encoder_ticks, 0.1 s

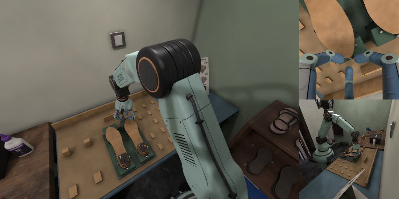R joints -5 28 94 0 51 -25, 509 42 105, -1 0 -100, 87 50 -1, 24, tips 0 -19 133, 17 10 133, -18 10 133. Torso joints 280. Base. Camera 43 167 676, 63 -38 -68, -52 -86 0
1996,2366,3122,2043,2626,1760,24,0,-19,133,17,10,133,-18,10,133,280,0,0,2048

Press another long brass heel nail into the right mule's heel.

1999,2449,2978,2044,2680,1757,24,0,-20,133,18,10,132,-18,10,133,280,0,0,2048
